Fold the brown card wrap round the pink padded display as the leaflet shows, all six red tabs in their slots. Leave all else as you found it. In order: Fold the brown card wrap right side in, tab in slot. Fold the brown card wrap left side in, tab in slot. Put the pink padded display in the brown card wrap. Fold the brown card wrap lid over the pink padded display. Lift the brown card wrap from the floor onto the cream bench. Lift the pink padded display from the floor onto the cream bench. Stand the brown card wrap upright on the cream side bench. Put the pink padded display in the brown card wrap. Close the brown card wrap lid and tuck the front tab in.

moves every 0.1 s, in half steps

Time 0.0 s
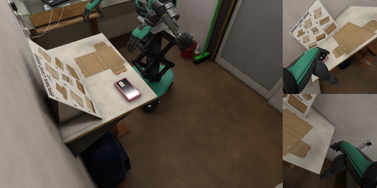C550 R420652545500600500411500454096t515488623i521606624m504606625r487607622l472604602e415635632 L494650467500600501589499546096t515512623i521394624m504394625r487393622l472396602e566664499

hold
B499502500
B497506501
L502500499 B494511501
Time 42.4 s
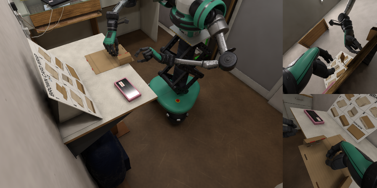C550 R457679491521597489458498409007t515536625i523558625m506559626r490540566l479539560e476642600 L492676470411520459530594481023t515472624i524434625m506434625r490460566l479461559e619668454

L464516472510500506500
Rm501515506 L463506491503500501500
L464496517493500495500e469514501
L465492540484498488500e469512501
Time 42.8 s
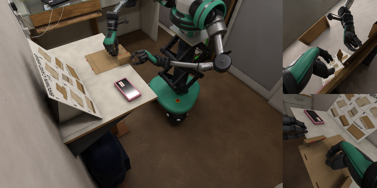C550 R457679491521597489458498409007t515536625i523558625m506558625r490540566l479539560e476642600 L485677469411520460529594483023t515472624i524434625m506434625r490460566l479461559e613672455

L469494544479498486500
L475498534475500484500
L485504519466500480500
L491508509459500475500
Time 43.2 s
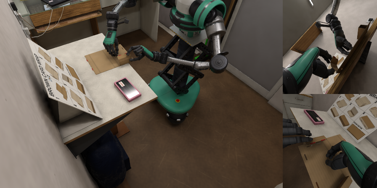C550 R457679491521597489458498409007t515536625i523558625m506558625r490540566l479539560e476642600 L481676476413521455539586466023t513472624i524434625m506434625r490460566l479461559e609673455

L494510506452500469500
Rm500515506 L494512506447500465500t502500500
L494514506445500466500i500501500e496464480
L493514504449500469500t502499500e489464481
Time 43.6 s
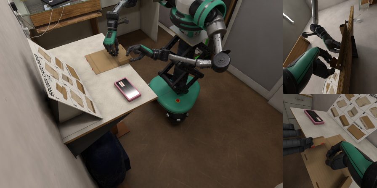C550 R457679491521597489458498409007t515536625i523558625m506558626r490540566l479539560e476642600 L480678477418521447554557439024t514473624i524433626m506434625r490460566l479461559e609667452

L494510501468500479500t502499500
Rm501514505 L496506500488500491500t502499500i500502500
L496504497t502498500
hold
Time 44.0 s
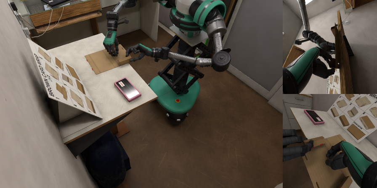C550 R457679491521597489458498409007t515536625i523558625m506558625r490540566l479539560e476642600 L480679478420520444559542431024t514473625i524434626m506434625r490460566l479461559e608664450

L498502496500500500500t502499500m500503500
L499506494493500495500t501494499i500504499m500502500
L500508491484500491500t501486496i499508498m500505498r500500498l500500498
Rm501514506 L500508491483498489500t502479493i499512496m500508496r500500497l501500497
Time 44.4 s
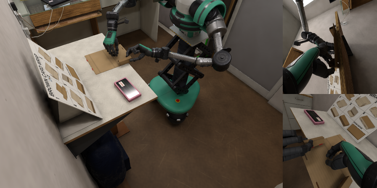C550 R457679491521597489458498409007t515536625i523558625m506558625r490540566l479539560e476642600 L480679477420519443560537429019t515469624i524435626m506437625r490460565l479461559e608663450

L499506494483498489500t502483494i498512496
L498506496485500490500t501492498i499508498m500506498r500500497l501499497
L500506496486500492500t502491498m499507498r500500497
Rm501513506 L500506496490500494500t502492498i500504499l500500498
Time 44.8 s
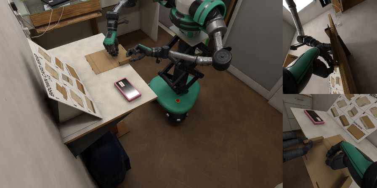C550 R457679491521597489458498409007t515536625i523558625m506558625r490540566l479539560e476642600 L481680476421518441562525425013t514466623i523439625m507436624r490460562l479460556e608660449

L499504494493500495500t502491498r500500497l500500498
Ll500500498
Lt502493498r500499497l500499498
L498504496t502495498i499503499m500504498l500499498
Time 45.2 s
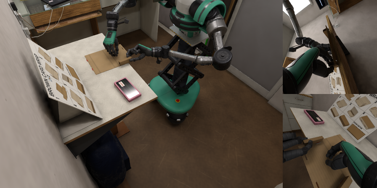C550 R457679491521597489458498409007t515536625i523558625m507558625r490540566l479539560e476642600 L481680476422517440562520424012t514465623i524439625m506436625r491460558l479460553e608660448

Lt502496499m500504499
Lt501498499i499502499m500503499
L498504496508500502500t500499500i500501500m500501500
Rm500513506 L496506497515500508500t500501500i501500500m500499500r500500501l500500501
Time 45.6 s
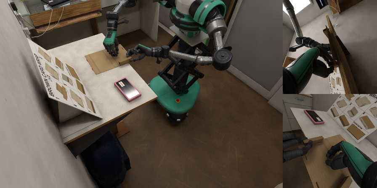C550 R457679491521597489458498409007t515536625i523558625m507558625r490540566l479539560e476642600 L481680476421517441562522425014t514466623i523438625m506436625r491459557l479459551e608660449

L498508496516500509500
L498508496513500507500t501499500
Lt501499500m500501500
Li499502499
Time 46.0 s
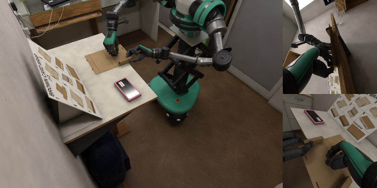C550 R457679491521597489459498409007t515536625i523558625m506558626r490540566l479539560e476642600 L481681476421519442561531427017t514467623i525437625m506434625r491459558l478459552e609662450

Lm500503499
Rm501512505 Lt501499500i499503499
hold
L498504496494500497500m500503499
L498504496490500494500t501498499m500504499
L497504495493500495500i499504499
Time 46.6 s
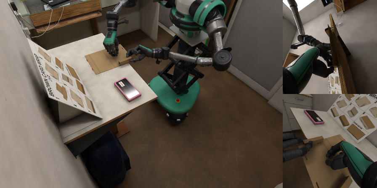C550 R457679491521597489459498409007t515536625i523558625m506558626r490540566l479539560e476642600 L481681476421518441561527426016t514467623i524437625m506434625r491459558l478459552e608662449

hold
Lm500504499
L498502496t501498500
Lt501502500i500500499m500500499
L498500496t501511501i500492500m501493500r500500502l500500502
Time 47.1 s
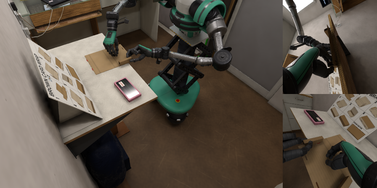C550 R457679491521597489459498409007t515536625i523558625m506558625r490540566l479539560e476642600 L481681476421518441561526425016t514467623i523438625m506435625r491459558l478459552e608661449

L498498496t501516501i500487500m501488500l500500503
L502496499t500513501i500487501m501488500r499501506l501502505
L506494503t500506500i500493500m500495500
L516494509i500498500r500500504l500500502
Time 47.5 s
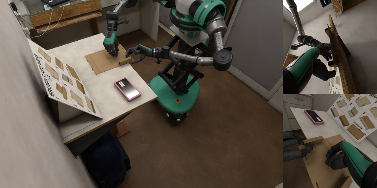C550 R457679491521597489458498409007t515536625i523558625m506558625r490540566l479539560e476642600 L482680476421518441561526425044t515482624i524424625m507422625r490460563l479461557e609661449

R500520500 L529492516r500500502l500500502
R500508500 L539494522m500501500r500500502
R500498500 L540494524
R500496500 L526498515
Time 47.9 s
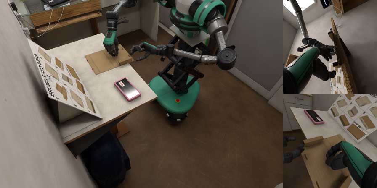C550 R457678491521597490458500409008t515536625i523558625m507561627r490540566l479539560e476642600 L489679481421518441561526425043t515482624i523424625m506424625r490460566l479461559e614659449

L510498506
Rm500504501
Rm500501500
Rm500499499
Rm499497499
Rm499496498 L501500502
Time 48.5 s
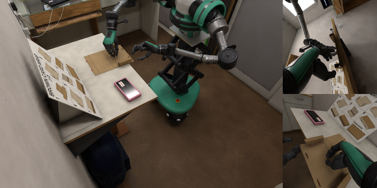C550 R457678491522597490459500409011t515536625i523558625m507566629r490540566l479539560e476642600 L491678481421518441561526426043t515482624i523424625m506424625r490460566l479461559e615658449

Rm499495498
Rm500495498
Rm500496498
hold
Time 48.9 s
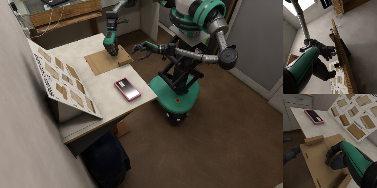C550 R457678491522597490459500409007t515536625i523558625m506559625r490540566l479539560e476642600 L491678482421518441561526425043t515482624i523424625m506424625r490460566l479461559e615658449

hold
R518478513484504513500t500494500i500506500m500505500 L495466487526484493500t500507500i500494500m500494500e485482492
R536460528468508524500t500489500i500511500m500511500 L489432472552470487500t500512500i500488500m500488500e468470488
R545462541457512530500t500484500i500516500m500515500 L488418470564464483500t500517500i500484500m500484500
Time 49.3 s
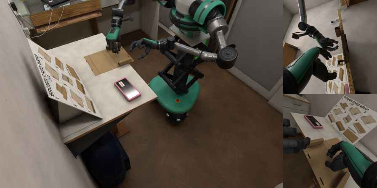C550 R460674493513597479456487411017t515531625i523563625m506563625r490540566l479539560e475641608 L490672478429532438570535438055t515488624i524418625m506418625r490460566l479461559e612655447

R544480542454512532500t500487500i500513500m500512500 L489428467566464483500t500518500i500485500m500483500
R542494539452512533500 L487454439565464481500t500517500i500487501m500483501
R538504536450512534500e528582580 L485480406563466482500t500513498i500490500m500487500
R536506537450512534500e541600571 L485496390562466484500t500507499
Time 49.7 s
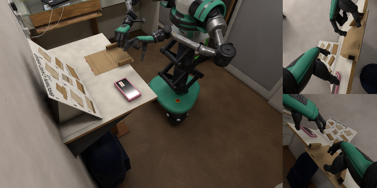C550 R468671501483582445458444429042t515518625i523576625m506575625r490540567l479539560e478651628 L487663463454572447588544483096t515510623i524398626m507395625r490460566l479461559e606650446

R535506540452512533500 L486502387560466485500i500496499
R535504543454512532500 L487502393556468486500
R530506543455512531500 L488502402552470487500
R527508538457512530500e576588539 L489502408551472488500
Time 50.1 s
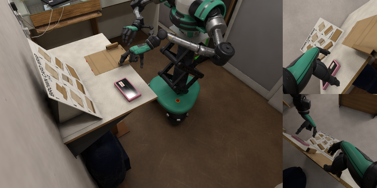C550 R475671509462554425470416454043t515518625i523576625m506575625r490540567l479539560e490671640 L485665442473592472592533520096t515512623i524396625m507394625r490460566l479461559e603647445

R520520528461512528500e576582522 L489502413548474488500
R511530519462512527500e571574509 L489502417544474490500
R507540517464512526500e554556498 L489504422544474490500
R507544517462512527500e536538487 L490500419544474490500
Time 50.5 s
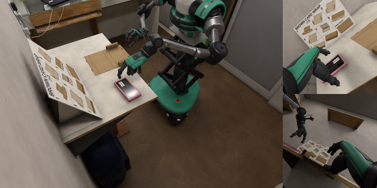C550 R477676513448525418485403480043t515518625i523576625m506575625r490540567l479539560e504685643 L482666426484599500588514545096t515512623i524396625m507394625r490460566l479461559e594646446

R508544514462510527500 L490504428540478490500
R510538510469508523500 L493518449528484494500
R509528509477506517500 L497524470516488496500
L500516487
